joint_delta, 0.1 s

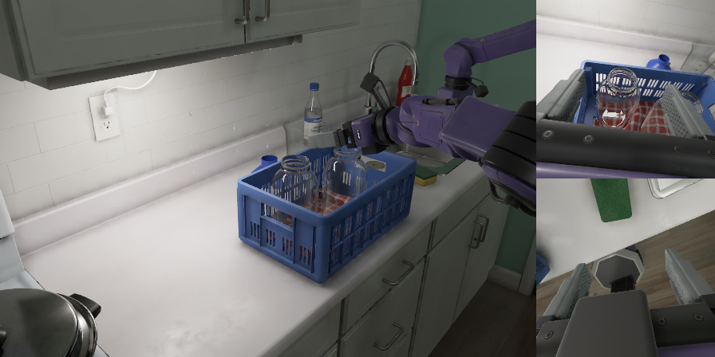R joints 147 14 1 81 144 78 170, 564 -334 187, 0 0 -100, -24 -97 0, 94. L joints 152 50 38 122 34 52 76, 604 204 304, 93 -7 -37, -8 -100 0, 94. Torso joints 784. Camera 113 924 620, 61 -66 -43, -73 -68 0

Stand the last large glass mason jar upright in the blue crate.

R499499500499500500500500 L569572522571555570402500
